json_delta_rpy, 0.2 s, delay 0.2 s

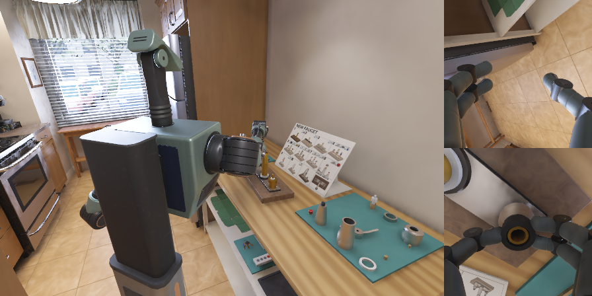R 678 -119 931, -1 3 -100, 18 98 3, 27, tips 0 -23 129, 12 21 130, -12 21 130. L 458 328 800, 69 12 -72, -71 -8 -70, 60, tips 0 39 145, 12 -38 147, -12 -38 146. Base. Camera -434 -426 1498, 84 40 -37, 42 -91 -5

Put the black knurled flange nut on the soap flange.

{"right": {"position": {"x": 0.1, "y": -1.1, "z": -0.1}, "rotation": {"roll": -0.1, "pitch": 0.0, "yaw": -8.6}, "grip": 0.10}}
